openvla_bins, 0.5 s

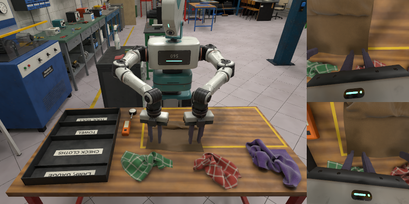R 11 192 957, 4 84 54, 97 9 -23, 32. L 205 192 939, -1 84 54, 99 -5 9, 32. Base. Camera 1535, -2 -85 -53

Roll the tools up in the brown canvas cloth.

129 147 127 126 102 116 64 125 147 126 128 164 145 64 128 128 128
